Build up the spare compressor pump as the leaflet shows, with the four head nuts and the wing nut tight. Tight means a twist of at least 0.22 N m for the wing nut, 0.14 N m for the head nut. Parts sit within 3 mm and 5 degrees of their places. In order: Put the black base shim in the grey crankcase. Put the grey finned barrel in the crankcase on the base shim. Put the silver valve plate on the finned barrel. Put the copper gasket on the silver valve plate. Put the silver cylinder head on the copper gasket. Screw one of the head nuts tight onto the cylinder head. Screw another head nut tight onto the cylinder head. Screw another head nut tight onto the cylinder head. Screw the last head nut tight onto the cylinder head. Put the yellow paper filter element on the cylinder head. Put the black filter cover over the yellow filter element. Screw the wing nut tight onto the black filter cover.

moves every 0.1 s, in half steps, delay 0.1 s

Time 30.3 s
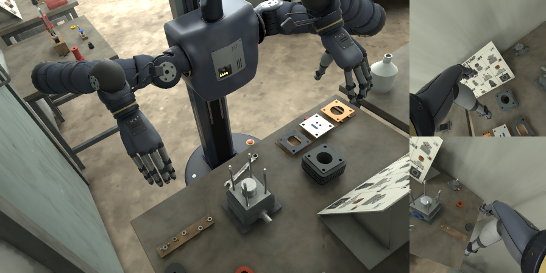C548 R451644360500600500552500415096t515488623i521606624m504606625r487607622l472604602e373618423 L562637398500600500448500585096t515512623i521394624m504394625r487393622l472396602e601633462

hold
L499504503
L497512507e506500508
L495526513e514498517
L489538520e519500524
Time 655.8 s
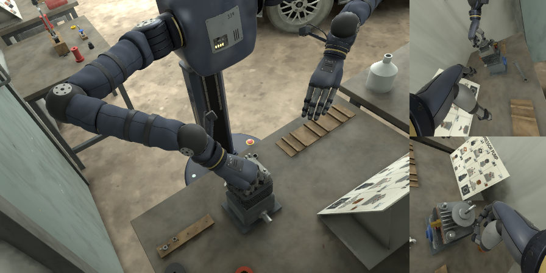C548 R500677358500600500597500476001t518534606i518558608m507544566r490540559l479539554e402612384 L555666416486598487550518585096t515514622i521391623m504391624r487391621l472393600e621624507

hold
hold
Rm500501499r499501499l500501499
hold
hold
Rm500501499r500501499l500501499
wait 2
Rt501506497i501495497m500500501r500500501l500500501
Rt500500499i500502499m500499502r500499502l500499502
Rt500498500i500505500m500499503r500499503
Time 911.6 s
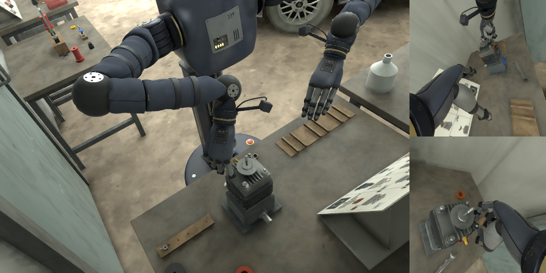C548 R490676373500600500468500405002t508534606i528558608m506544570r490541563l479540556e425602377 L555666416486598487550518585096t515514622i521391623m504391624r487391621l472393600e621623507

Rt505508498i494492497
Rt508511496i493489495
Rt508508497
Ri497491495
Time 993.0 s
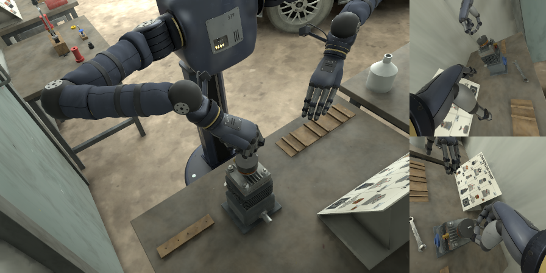C548 R503655369503600499598497481002t518534606i519558608m507544565r490541558l479541552e398611387 L555666416486598487550518585096t515514622i521391623m504391624r487391621l472393600e621623507

R500510500
hold
hold
R500500500500498500500
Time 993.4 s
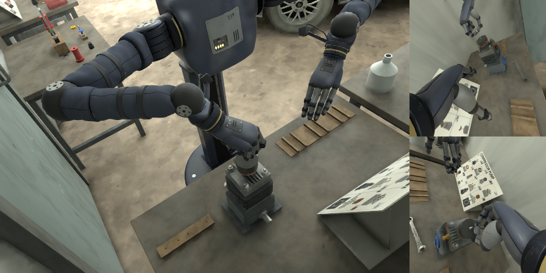C548 R503656369503600499598497481002t518534606i519558608m507544565r490541558l479541552e399611386 L555666416486598487550518585096t515514622i521391623m504391624r487391621l472393600e621623507

hold
hold
hold
R498502501
R498506501
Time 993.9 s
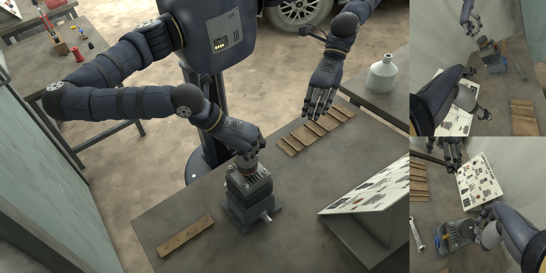C548 R503657369503600499598497482002t518534606i519558608m507544565r490541558l479541552e399611386 L555666416486598487550518585096t515514622i521391623m504391624r487391621l472393600e621623507

R500508500
R502508499
R501510497
R499510498
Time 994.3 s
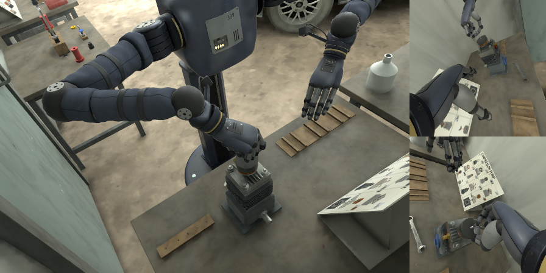C548 R503658369503600499598496482002t518534606i519558608m507544565r490541558l479541552e399612386 L555666416486598487550518585096t515514622i521391623m504391624r487391621l472393600e621623507

R500508500
R500506500
R500504500
hold
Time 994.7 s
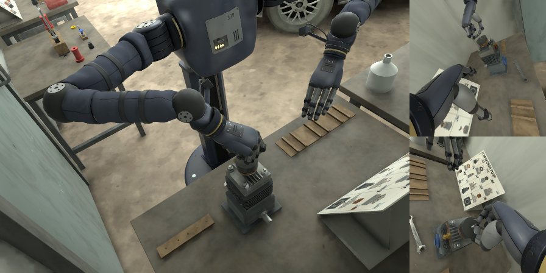C548 R503660369503600499598497482002t518534606i519558608m507544565r490541558l479541552e399612386 L555666416486598487550518585096t515514622i521391623m504391624r487391621l472393600e621623507

hold
R501500502
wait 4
R500500500
R500502500
hold
R498502501
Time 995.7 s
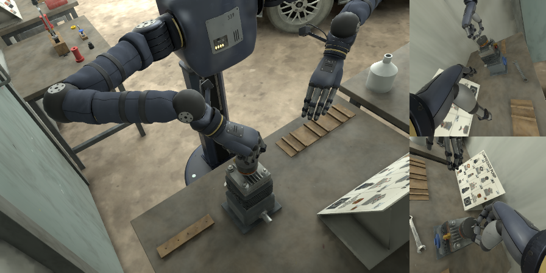C548 R503660369503600499598497482002t518534606i519558608m507544565r490541558l479541552e399613386 L555666416486598487550518585096t515514622i521391623m504391624r487391621l472393600e621623507

R498502501
R498504501
R501504502
R500504500
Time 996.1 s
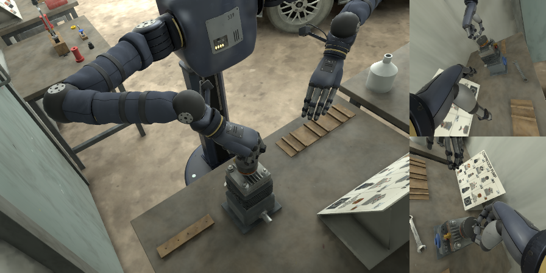C548 R503661369503600499598497482002t518534606i519558608m507544565r490541558l479541552e399613386 L555666416486598487550518585096t515514622i521391623m504391624r487391621l472393600e621623507

hold
R499502498
hold
R500502500
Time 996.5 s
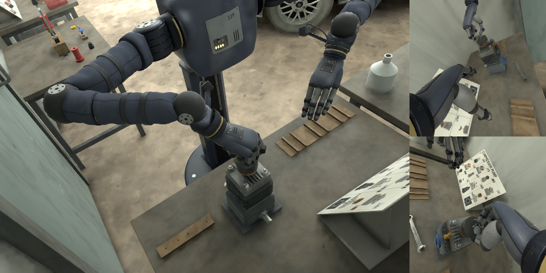C548 R503662369503600499598497482002t518534606i519558608m507544565r490541558l479541552e399613386 L555666416486598487550518585096t515514622i521391623m504391624r487391621l472393600e621623507

hold
R501502502
hold
hold
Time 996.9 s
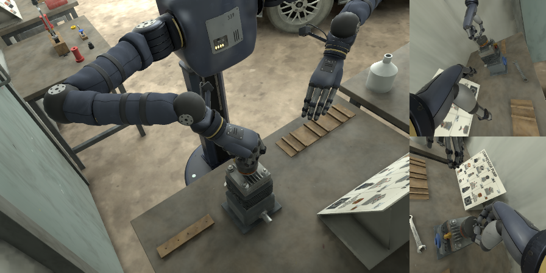C548 R503662369503600499598497482002t518534606i519558608m507544565r490541558l479541552e399613386 L555666416486598487550518585096t515514622i521391623m504391624r487391621l472393600e621623507

hold
R500500500
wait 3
R500502500
hold
hold
R498500501500504500500
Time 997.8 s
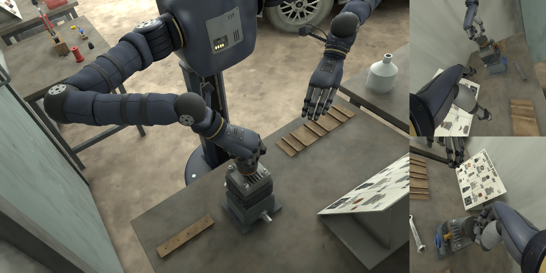C548 R503663369503600499598497482002t518534606i519558608m507544565r490541558l479541552e399613386 L555666416486598487550518585096t515514622i521391623m504391624r487391621l472393600e621623507

R498502501500512500500
R498502501500522500500
R500500500500530500500
R500500500500534500500
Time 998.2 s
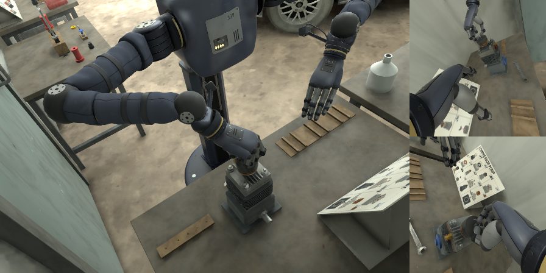C548 R503663369503600499596497473002t518534606i519558608m507544565r490541558l479541552e399613386 L555666416486598487550518585096t515514622i521391623m504391624r487391621l472393600e621623507

R500500500500536500500
R498502501500538500500
R499500503500538500500
R501500502500536500500
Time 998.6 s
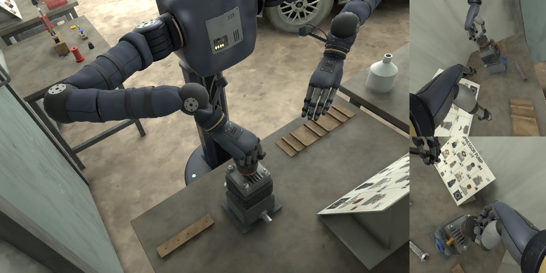C548 R503663369503600499586497449002t518534606i519558608m507544565r490541558l479541552e399613386 L555666416486598487550518585096t515514622i521391623m504391624r487391621l472393600e621623507

R500502500500536500500
R498502501500536500500
R498502501498538501500
R498502501498538501500
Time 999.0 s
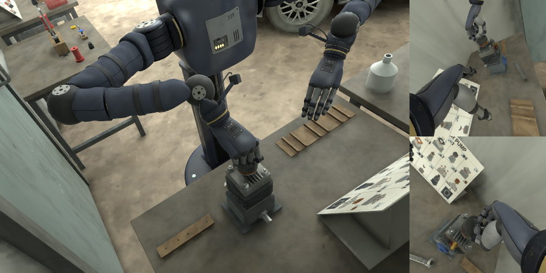C548 R502664369503600498568496427002t518534606i519558608m507544565r490541558l479541552e403613384 L555666416486598487550518585096t515514622i521391623m504391624r487391621l472393600e621623507

R500502500500536500500
R500500500501536502500
R500502500501536502500
R500502500500532500500
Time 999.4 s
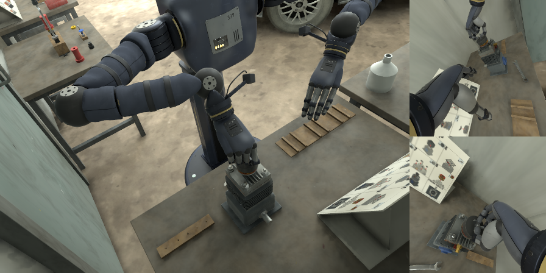C548 R502664369502600497545496411002t517534606i519558608m507544565r490541558l479541552e409612381 L555666416486598487550518585096t515514622i521391623m504391624r487391621l472393600e621623507

R500502500500526500500
R500502500500516500500
hold
R500500500
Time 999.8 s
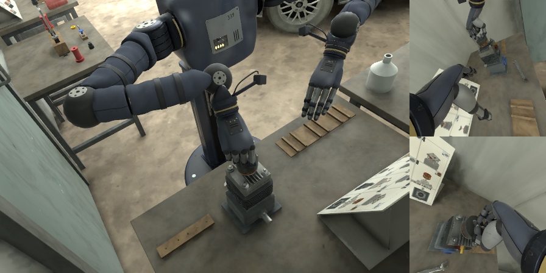C548 R502664369502600497527496404002t517534606i519558608m507544565r490541558l479541552e415612378 L555666416486598487550518585096t515514622i521391623m504391624r487391621l472393600e621623507

hold
Rr500501500
Rt501502499i500497499m500500501
Rm500500502r500500501l500499501
Rt501501500i500499500m500500501l500500501
Rt500501500i501500500m500500499r500500499l500501500
Rt500498500i500501500r500500499l500501499
Rt500497500i500503500
Rt500496500i499504500
